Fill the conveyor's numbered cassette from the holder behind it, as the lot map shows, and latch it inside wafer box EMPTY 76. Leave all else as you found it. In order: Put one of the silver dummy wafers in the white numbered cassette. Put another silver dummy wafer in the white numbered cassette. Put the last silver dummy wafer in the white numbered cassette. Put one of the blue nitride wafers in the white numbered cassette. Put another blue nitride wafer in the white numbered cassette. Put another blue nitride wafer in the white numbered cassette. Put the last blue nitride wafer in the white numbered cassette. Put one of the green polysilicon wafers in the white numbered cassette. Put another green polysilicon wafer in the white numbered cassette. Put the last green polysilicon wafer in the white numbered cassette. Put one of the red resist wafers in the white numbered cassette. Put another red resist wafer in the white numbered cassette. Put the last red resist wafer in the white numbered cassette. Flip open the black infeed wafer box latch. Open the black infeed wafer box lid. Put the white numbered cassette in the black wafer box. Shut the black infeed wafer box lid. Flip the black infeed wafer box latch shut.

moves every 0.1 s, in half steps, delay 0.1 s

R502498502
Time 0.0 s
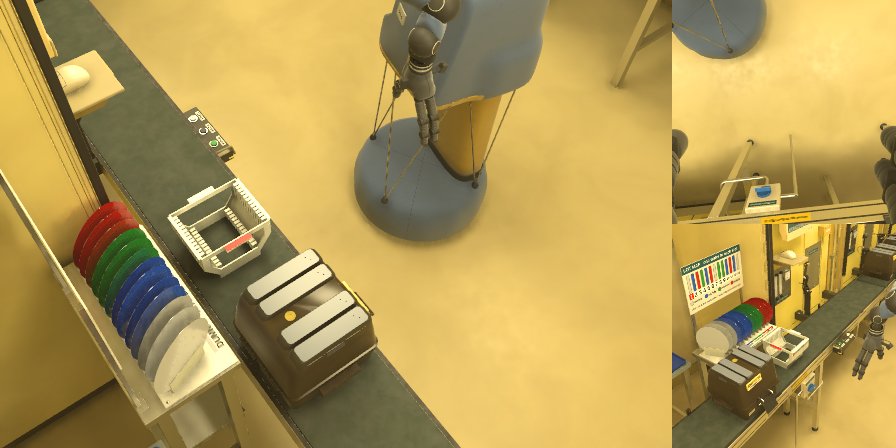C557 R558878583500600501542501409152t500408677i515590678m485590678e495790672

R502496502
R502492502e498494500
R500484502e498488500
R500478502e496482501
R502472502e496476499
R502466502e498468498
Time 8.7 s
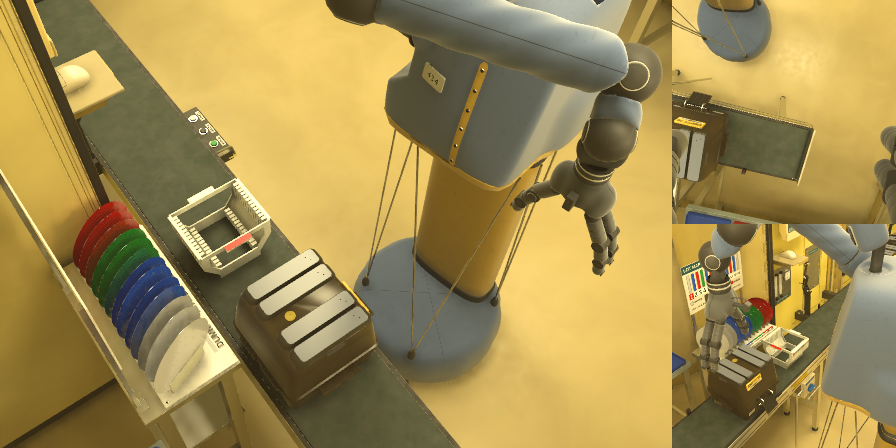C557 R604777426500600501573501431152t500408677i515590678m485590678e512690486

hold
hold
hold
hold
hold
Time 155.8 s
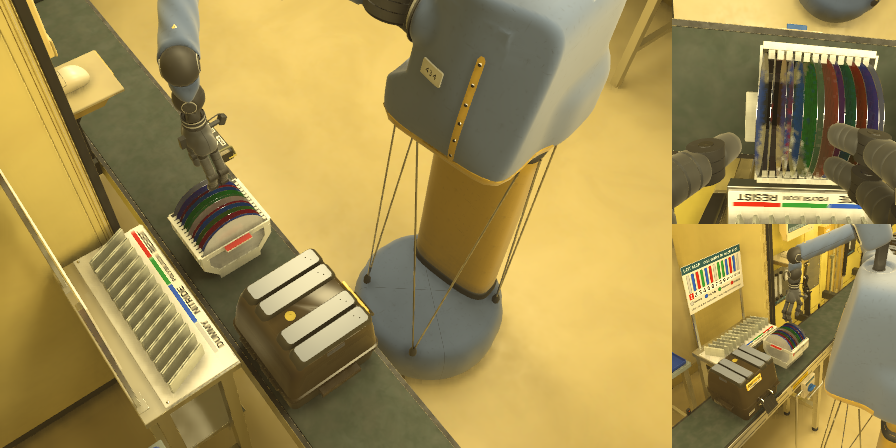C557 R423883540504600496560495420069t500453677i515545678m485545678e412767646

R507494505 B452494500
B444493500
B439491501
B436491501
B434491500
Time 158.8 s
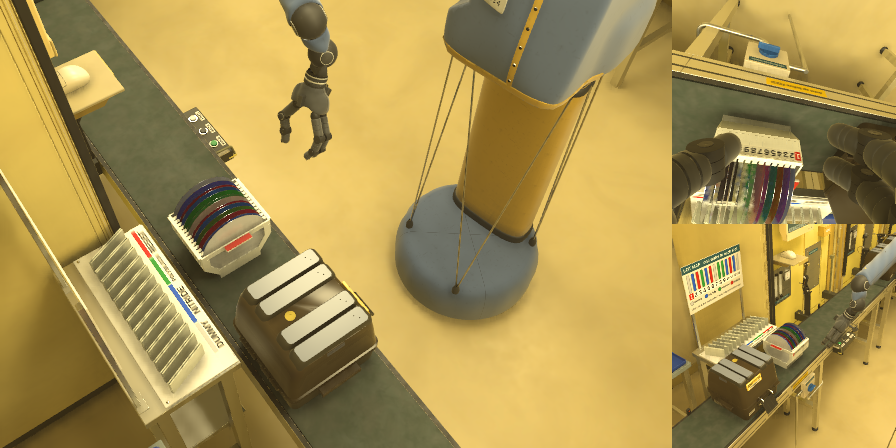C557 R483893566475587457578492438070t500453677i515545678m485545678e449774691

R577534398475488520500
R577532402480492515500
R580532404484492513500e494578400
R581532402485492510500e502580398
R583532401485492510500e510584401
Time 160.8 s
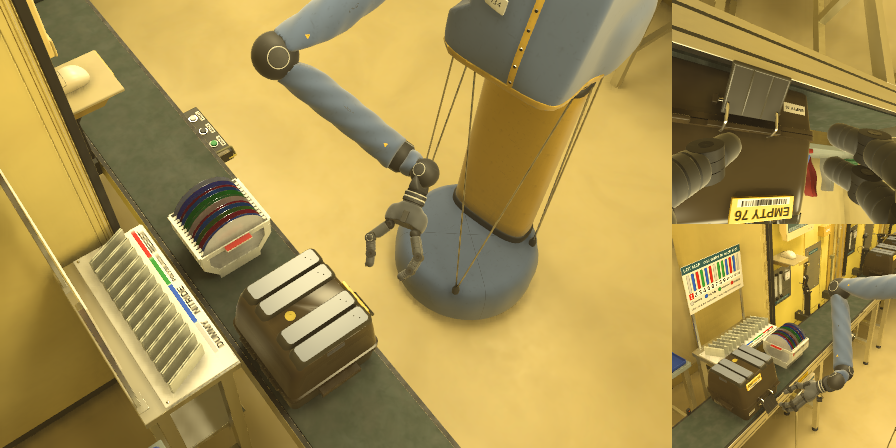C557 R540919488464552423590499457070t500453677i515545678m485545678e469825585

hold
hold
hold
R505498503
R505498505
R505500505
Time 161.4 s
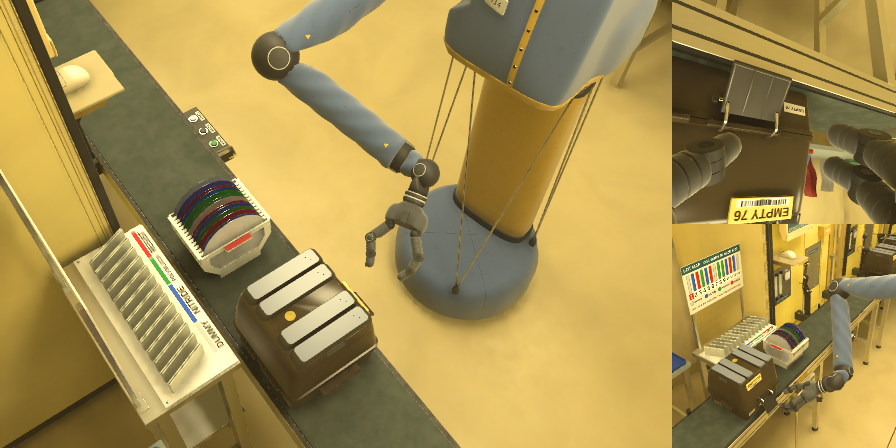C557 R540919488463552423590500457070t500453677i515545678m485545678e469825585

hold
R504498501
hold
R504500499
R505516491496500503500e509528505
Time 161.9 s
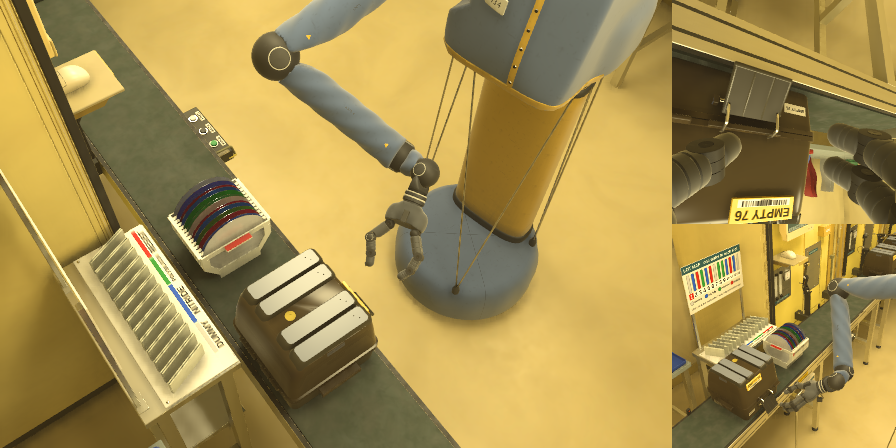C557 R540920489463552423590500457070t500453677i515545678m485545678e469824584

R505536479494500503500e519556507
R505556467490500504500e525592528
R502568461489498506500e532618549
R498568462489498506500e534620559
R497560466491498506500e532604560
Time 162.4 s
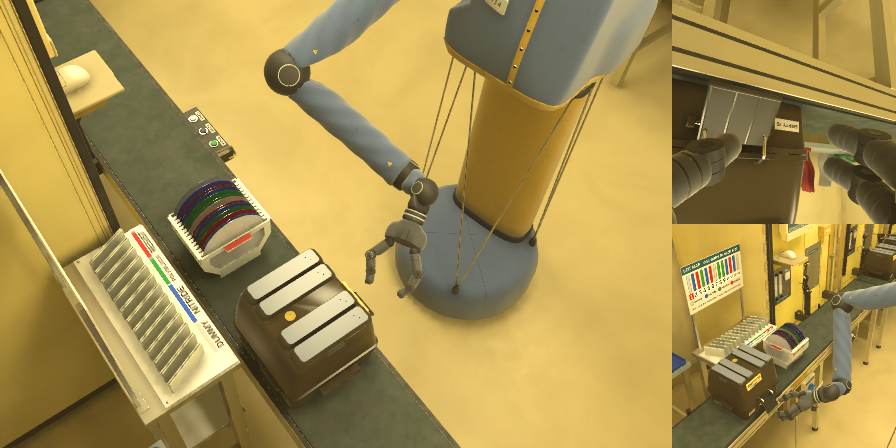C557 R540933481462546420591500458070t500453677i515545678m485545678e475842588

R492546475e521574555
R487530482496500501500e508538539
R486520488
R489518492498498500500
R491518491
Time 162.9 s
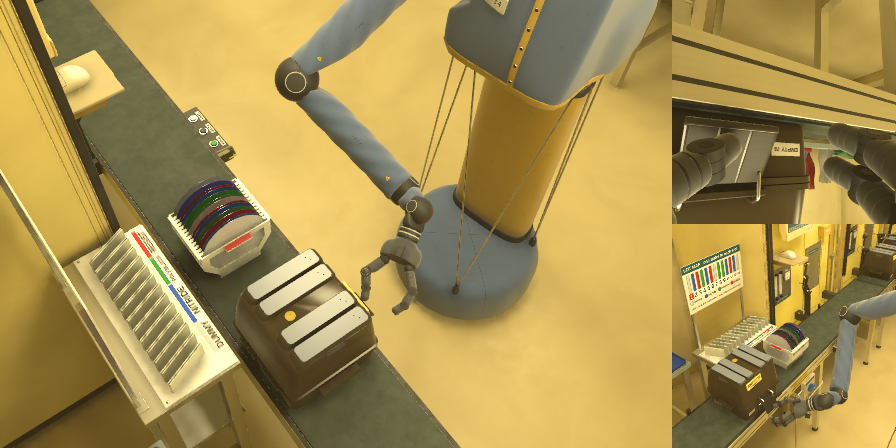C557 R537942475462542418591500458069t500454676i515545678m485545678e481859598

R492518491
R504502501
R514486514
R521472527
R514466538498500502500e494508523
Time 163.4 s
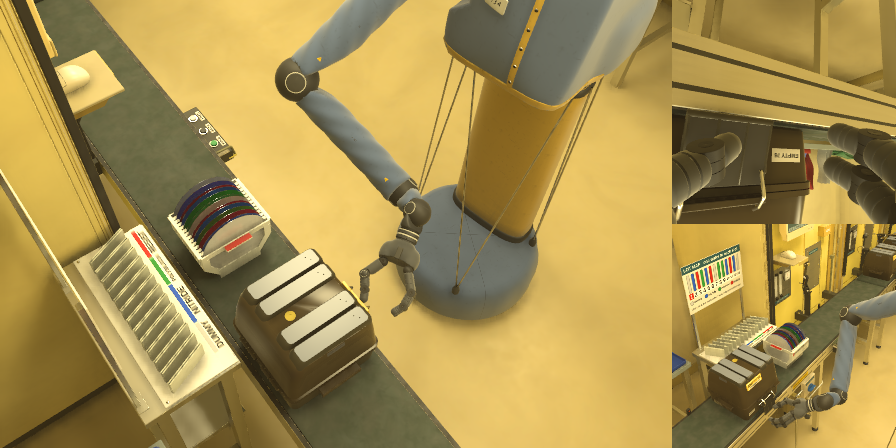C557 R537944476462542418591500458070t500453677i515545678m485545678e481860599

R482470552492500503500e486520561
R450474565488500504500e476528603
R429476574487500506500e470516614
R423476577485502508500e472512624
R423476573485500508500e472498614
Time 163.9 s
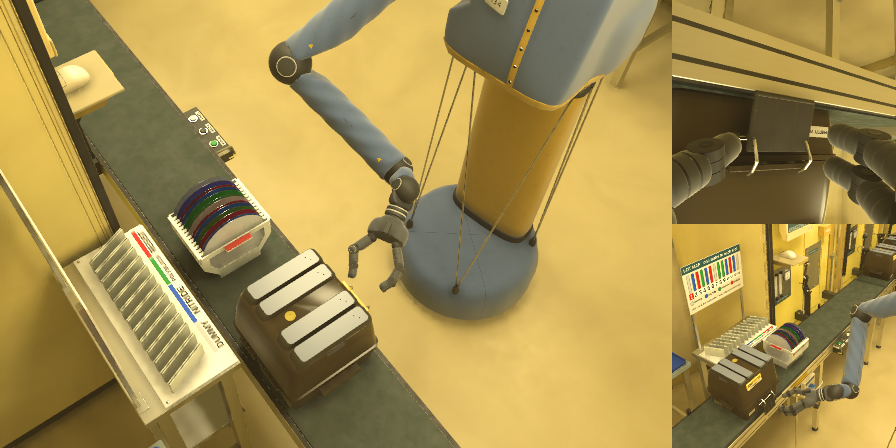C557 R527936492461535415591500459070t500453677i515545678m485545678e476863618

R423478565487500506500e471492610
R424478543489500506500e475486595
R428480520
R439484500496500503500
R454488489
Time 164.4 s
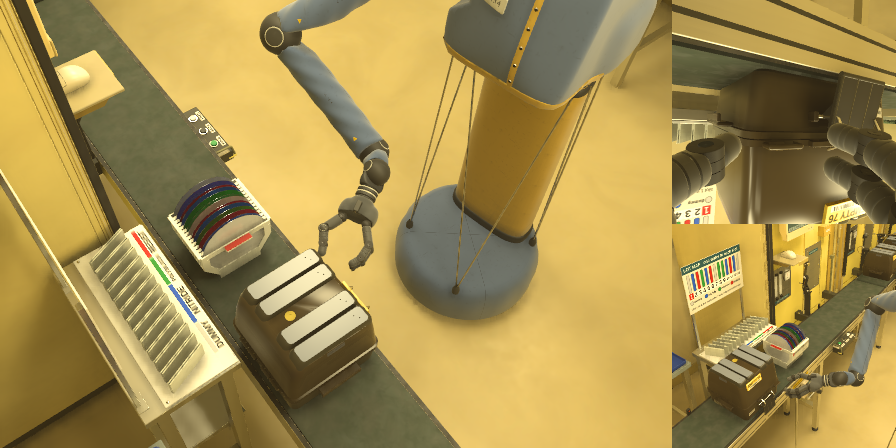C557 R507931503460527412591500458070t500453677i515545678m485545678e469860643

R476492490
R493494497
hold
hold
hold
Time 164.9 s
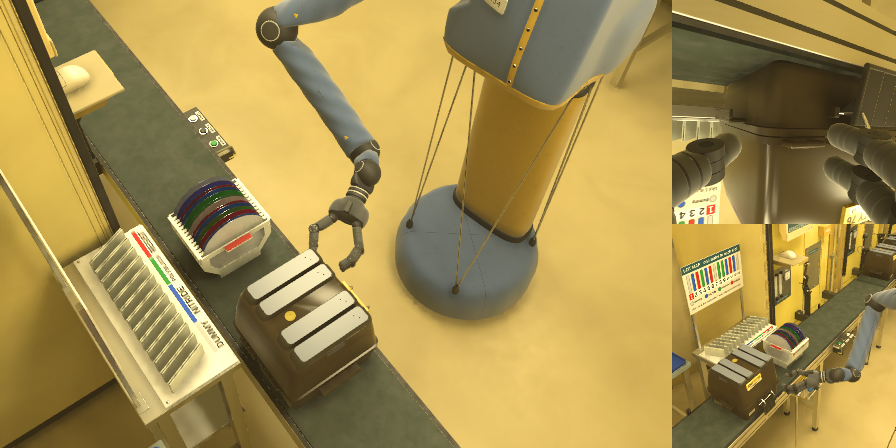C557 R502930502460526412591500458070t500453677i515545678m485545678e466857645

hold
hold
hold
R502498498
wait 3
R491496491
R479496483
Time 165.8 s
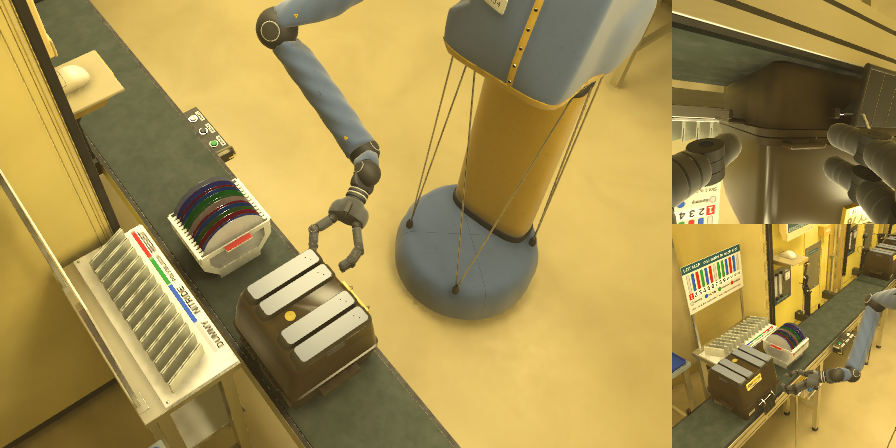C557 R502930502460526412591500458070t500453677i515545678m485545678e466857644

R474496480e489482492
R474496480e489482492
R477494481e491484495
R484492486e492484499
R493480493503500495500e485474505
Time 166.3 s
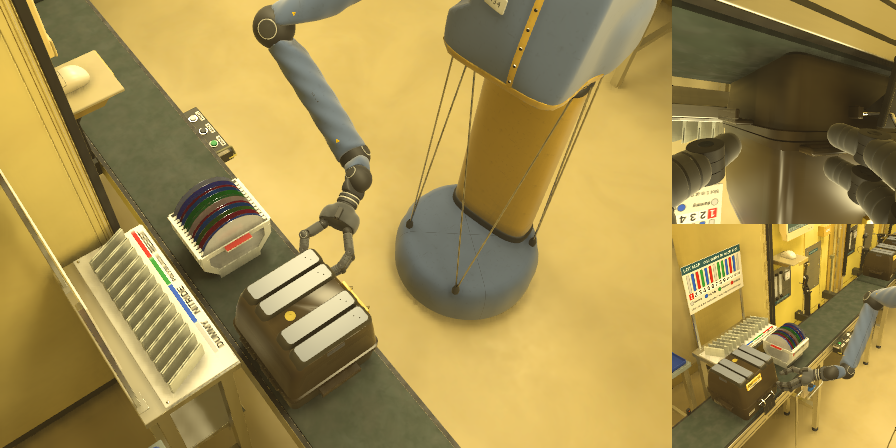C557 R495930497460526412591500458070t500453677i515545678m485545678e464853643

R497464496507500491500e476462512
R495436495510500486500e463438522
R492416491513500482500e456416527
R488408486513500480500e454404530
R485410482513498478500e458402529
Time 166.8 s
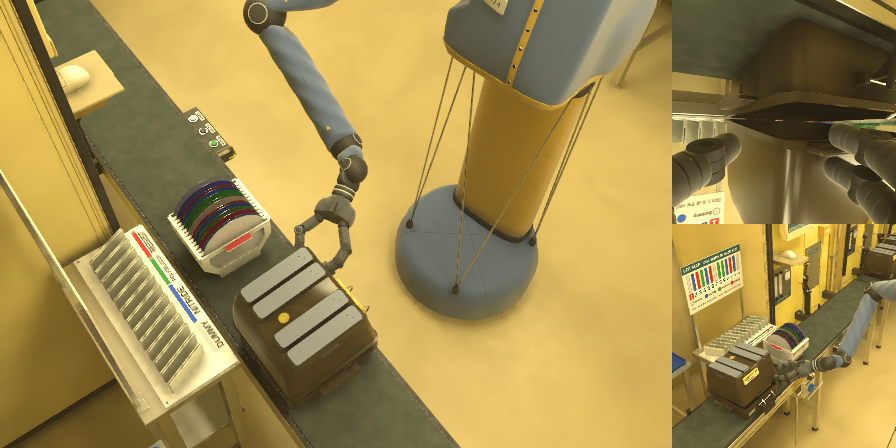C557 R493919495462536415590495458070t500453677i515546678m485545678e458842646

R481416483515498479500i500500501e462406528
R477418481515498479500e469412521
R474422480515498479500e474418512
R470424475515498479500e477420498
R465426471517500479500e481424483
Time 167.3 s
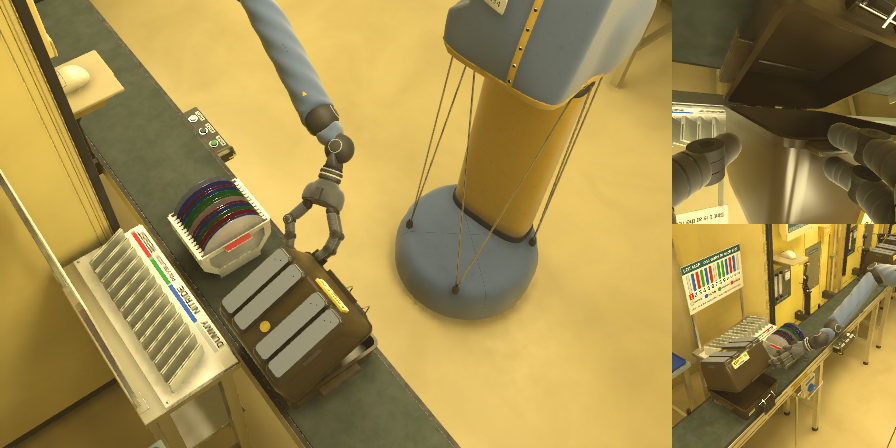C557 R487898490470551419589484457070t500453677i515545679m485545678e449819651

R456424467519500477500e484424474
R449424462518500475500i500500499e487424468
R443426459520500474500
R438430455520500476500
R438436453520500476500
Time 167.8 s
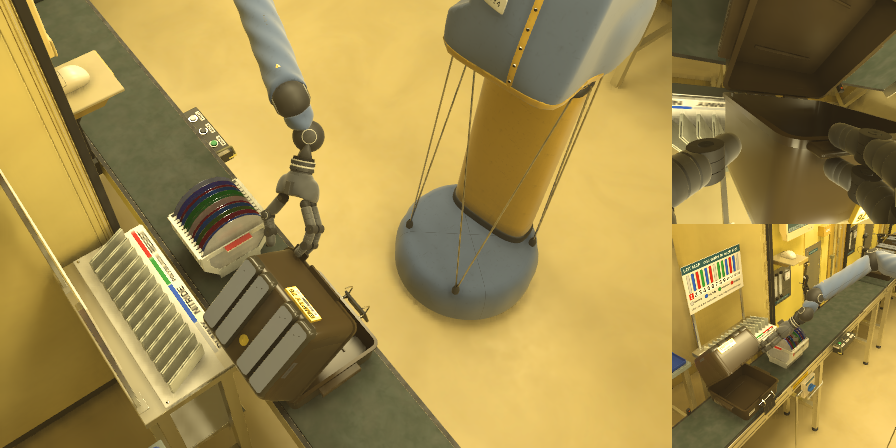C557 R474880482482566427584472454070t500453677i515546678m485545678e445801644

R437444451519500477500e501452443
R445456458515500479500e504460447
R456468467512500484500
R470474477509500491500
R484476486507500495500
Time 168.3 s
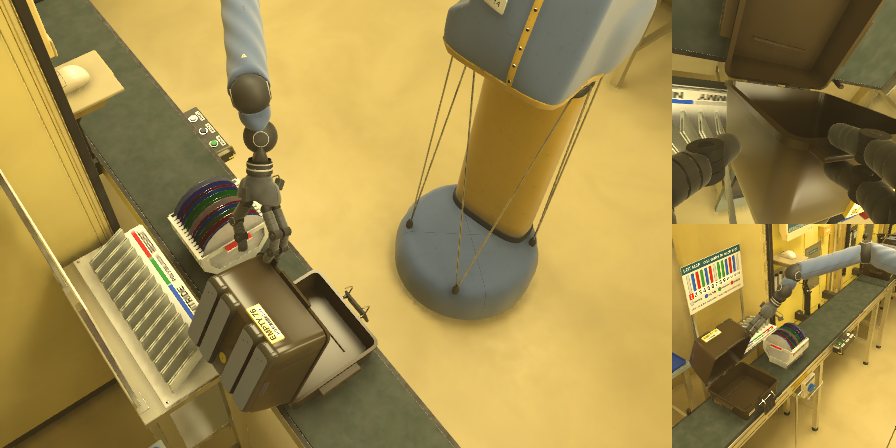C557 R459868471497578438578463450070t500453677i515546678m485545678e445789632

R497470494504500497500
R509464503
R513460508
R513460508
R511472504
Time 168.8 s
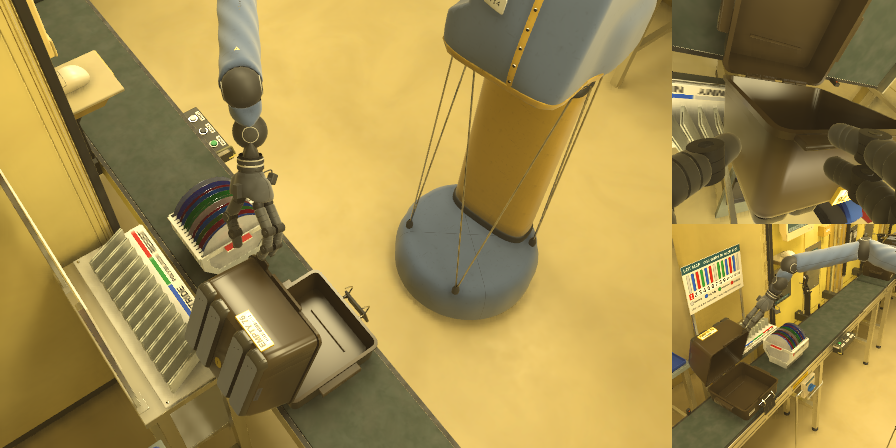C557 R457861470499580440577462449070t500453677i515546678m485545678e446785629

R508486501
hold
hold
R505498503500498502500t500501500i500499500m500499500
R511498516500486510500t500509500i500491500m500491500
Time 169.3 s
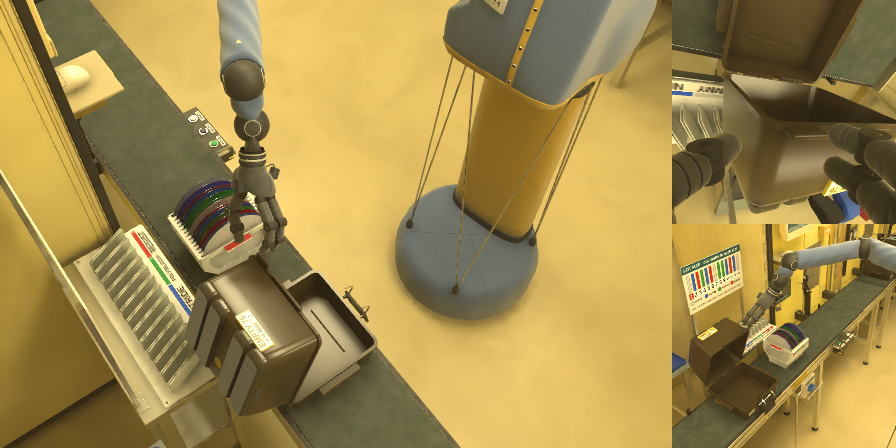C557 R458857470499580440577462449070t500453677i515546678m485545678e445784630

R517500532497472519500t500512500i500488500m500488500e495494533
R519502542496462527500t500512500i500488500m500488500e493490546
R519506542497458529500t500512500i500488500m500488500
R520508537497456531500t500512500i500488500m500488500
R518512534497456531500t500503500i500499500m500498500
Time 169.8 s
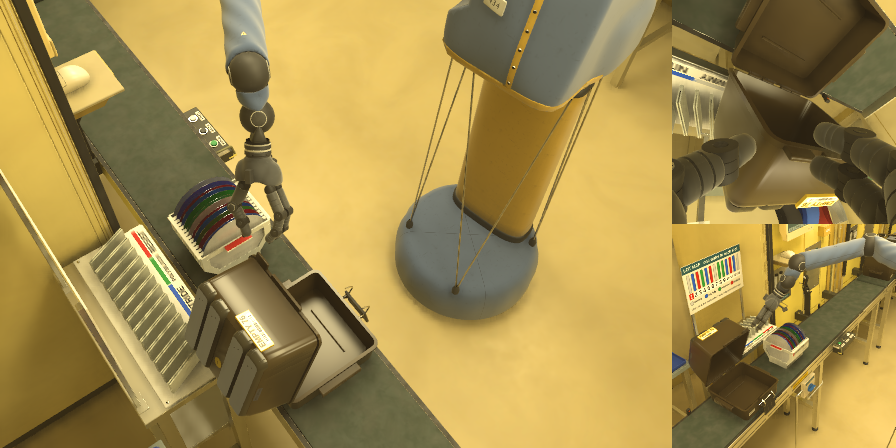C557 R462859478500579438593477472042t500467677i515532678m485532678e444782638

R517516530495456529500t500510497i500493498m500493498
R514520526495456529500t500502500i500499500m500499500
R512520522497456531500t500510497i500492498m500492498e498502527
R511522520497456531500t500499501i500499501m500499501e499498520
R511524516495456529500t500503500i500498500m500497500
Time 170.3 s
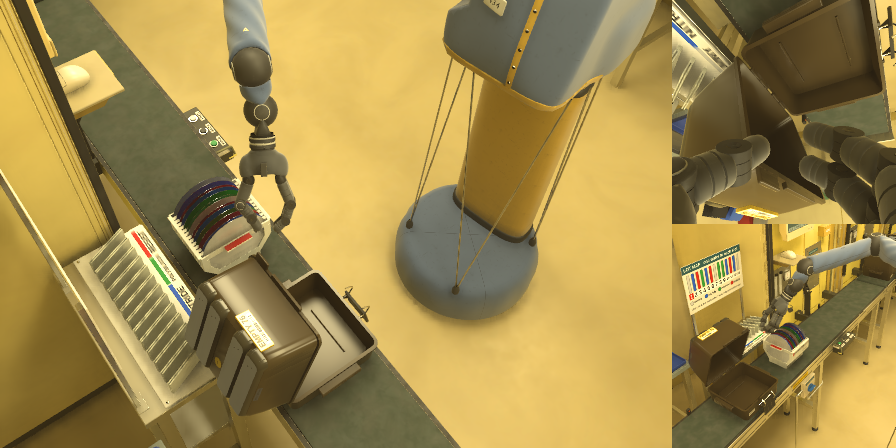C557 R465864486504577436599505513023t500478675i515524677m485523677e444782647

R510528515495458529500t500509497i500493498m500493498
R508526515495458531500t500497501i500500501m500501501
R508526515497456531500
R508526515497456531500e500496510
R508524515495458531500
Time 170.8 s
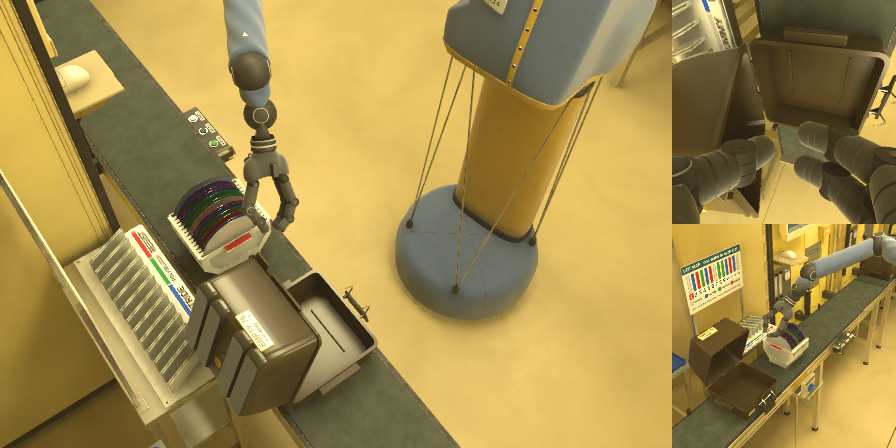C557 R467871490509576436581532550020t500479676i515521678m485521678e444783651

R510524515497460529500
R510520513498466523500
R507510505498480514500
hold
R504498501500498500500
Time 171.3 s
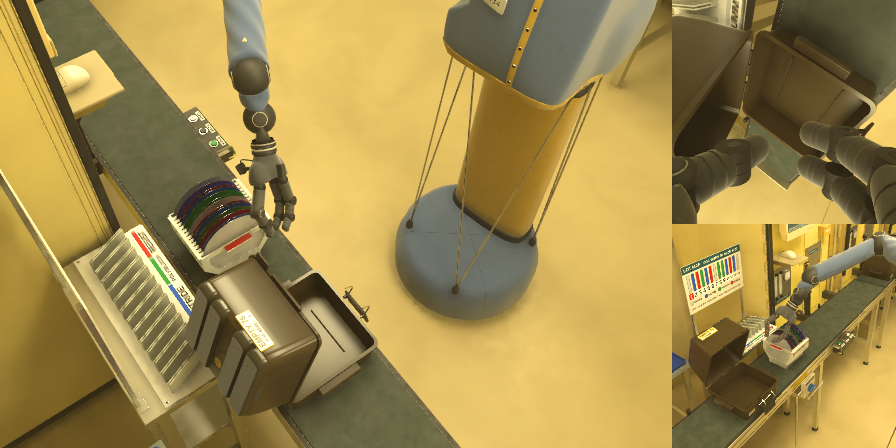C557 R468877493512577437552549570024t500476676i515522678m485523678e444782652

hold
hold
hold
R488498516494496503500
R471500535488492504500
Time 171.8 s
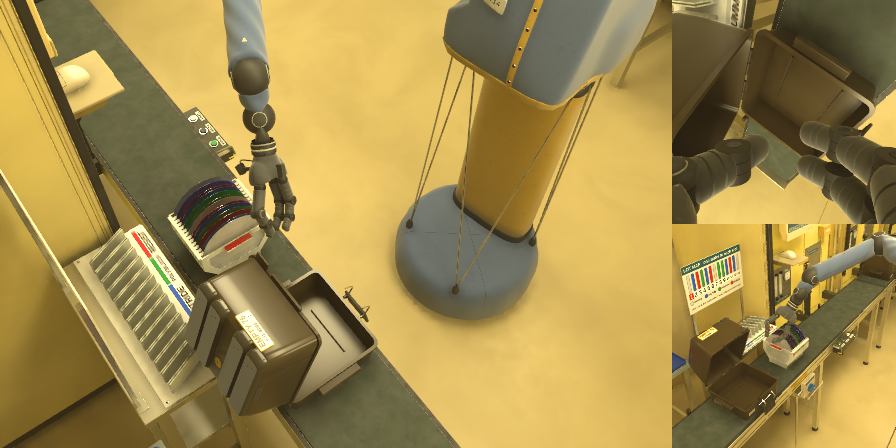C557 R468878493513577437551549570024t500476676i515522678m485523678e443782652

R447504563481486505500e505518596
R432506582473480508500
R418508596469476509500
R415510601467474509500
R412508597465474510500e525524603
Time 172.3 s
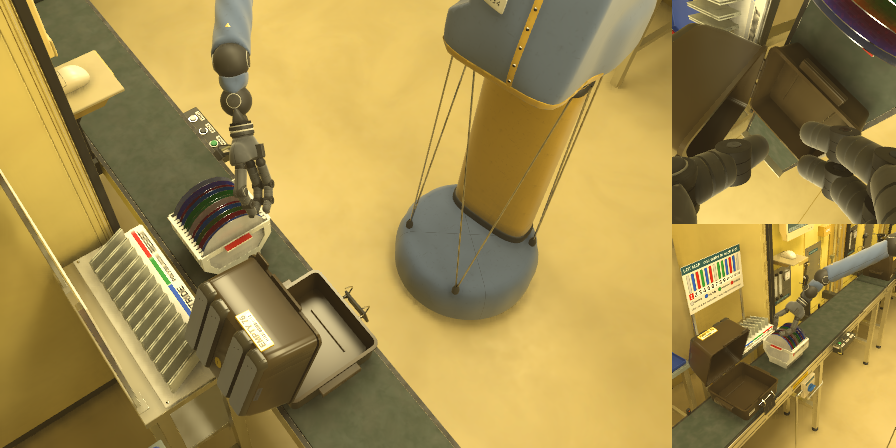C557 R454879510519565426538564567024t500476676i515522678m485523678e446787677

R412510597465474512500e524522583
R414510597465472512500e520522562
R413512599465472510500e518524546
R414518597467474509500e509530521
R415524591467474509500e504540499
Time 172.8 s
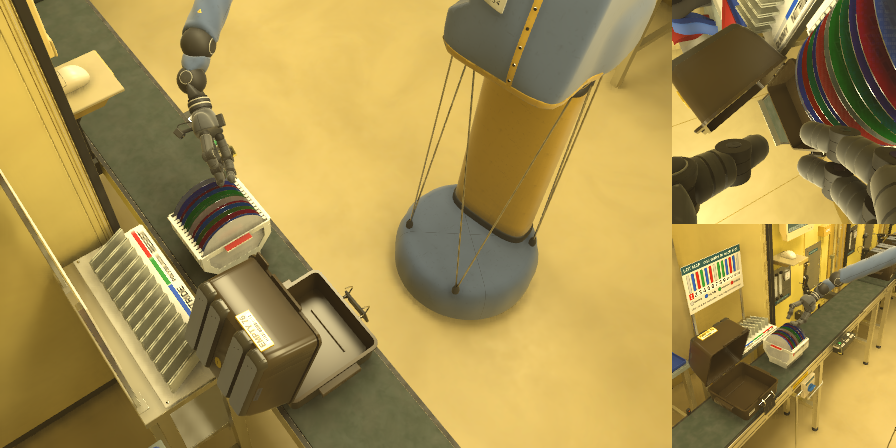C557 R431882536533543416516585550024t500476676i515522678m485523678e452792698

R423542575465474510500e497558470
R436562557467474509500e492580440
R455576536473478508500e496600428
R470582517477482506500e501612419
R484584503481486505500e510624413
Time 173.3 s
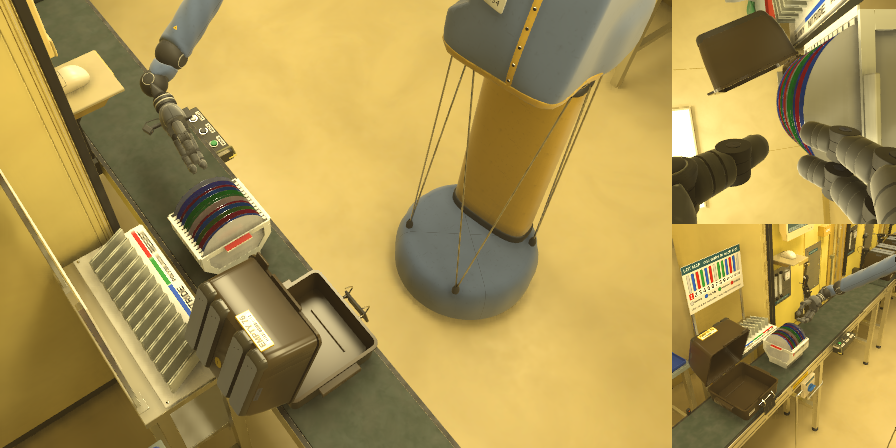C557 R411894554550522416499597525024t500476676i515522678m485523678e451806691

R493584493483488505500
R496574490486490502500
R501560492490494502500
R503534493494498501500
hold
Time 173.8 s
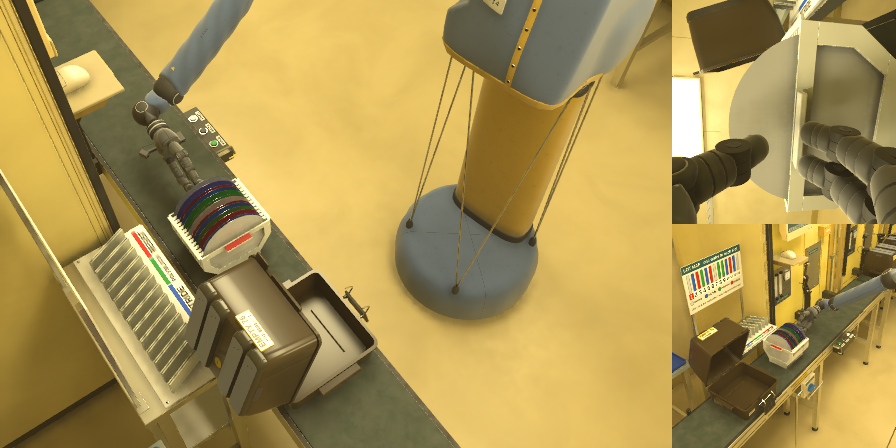C557 R408915554558513420493599511024t500476676i515522678m485523678e455832672

R504498497
R504496499
hold
hold
hold
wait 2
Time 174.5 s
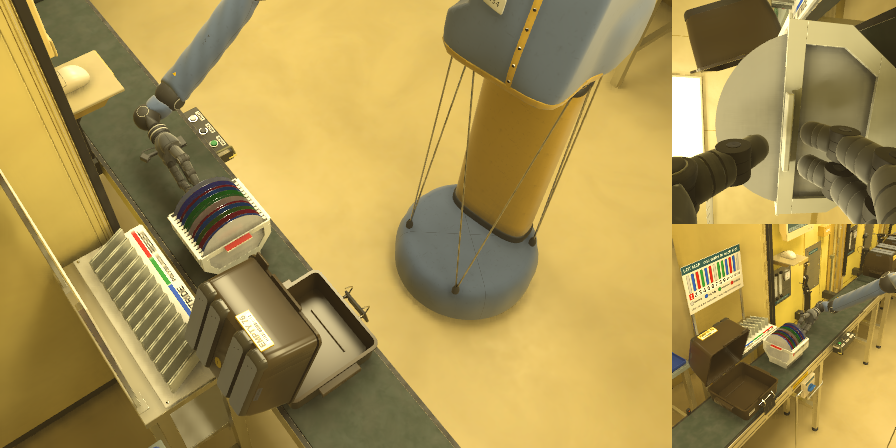C557 R408917554558512420493599510024t500476676i515522678m485523678e456835670

R504494499
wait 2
R509502491495500497500
R515508481491500493500
R520514476489500494500
R517508477491502493500
R517502479493502495500
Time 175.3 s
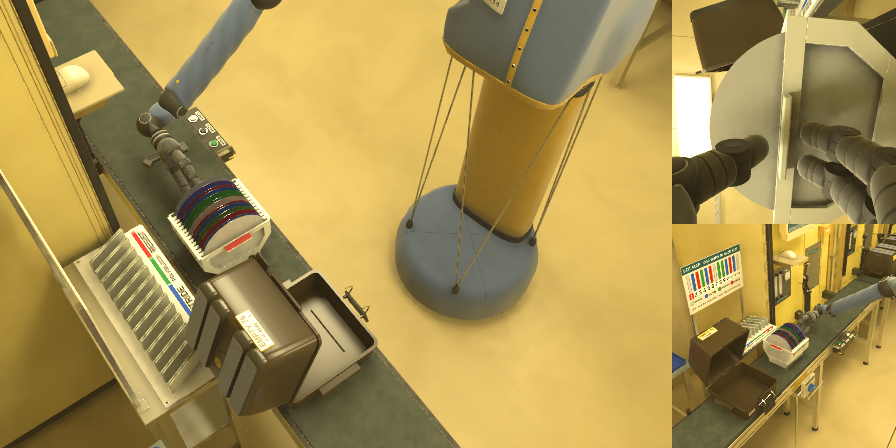C557 R410919550559506419497600505024t500476676i515522678m485523678e458842667

R518498483493500497500
R516492485496500499500
R514486486
R514472484502500502500
R517466479507500505500
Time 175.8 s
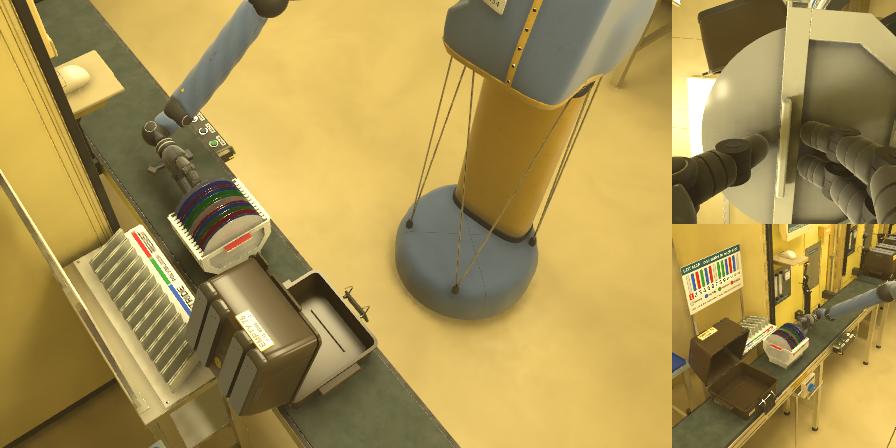C557 R413918546558500419500600500025t500476676i515523678m485523678e460846666

R520460474507500507500m500498499
R522460474507500507500i500498499
R520466476507500505500
R517472481507500505500m500498499
R511482490i500497499
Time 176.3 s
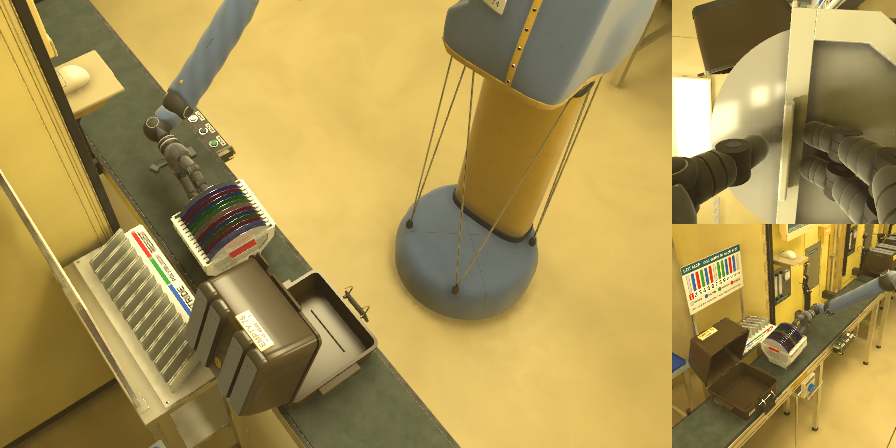C557 R417911540558508419495600507025t500476676i515524678m485524678e454832670

R506490497m500498500
Rm500496499
Ri500496500m500496500
hold
Ri500495499
Rm500496499
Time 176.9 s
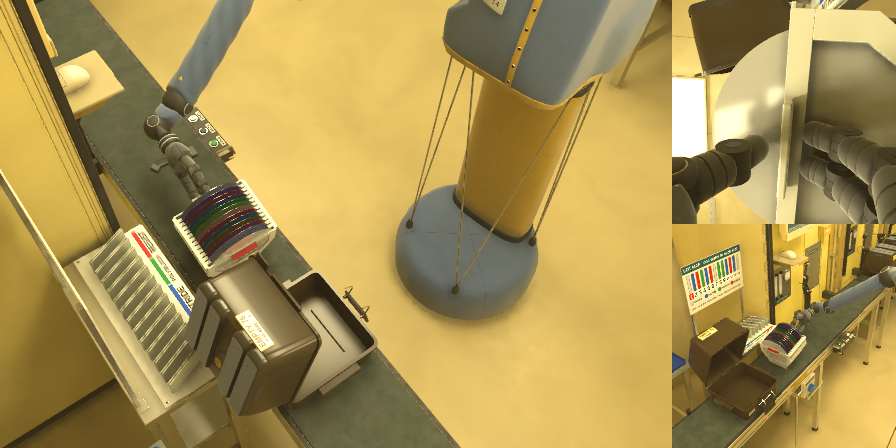C557 R418909539558510419494599508025t500476676i515524679m485524679e453828670

Rt500505500i500497499m500497499
Ri500498499m500498499
Rt500505500m500499499
Rt500505500
Rt500505500i500499500m500499500
Rt500505500m500499500
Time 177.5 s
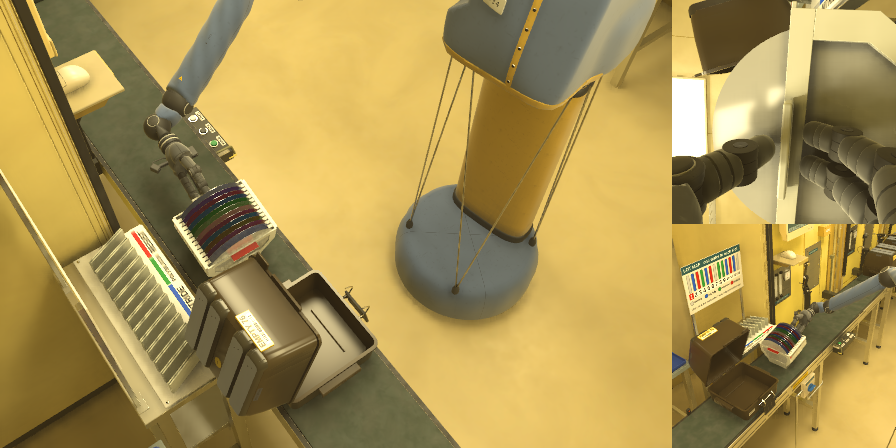C557 R418909539558510419494599508020t500482676i515524679m485524678e453828670

Rt500505500
Rt500505500i500498499
Rt500505500
Rt500504498i500493498m500494498
Rt500512494i500486496m500487496
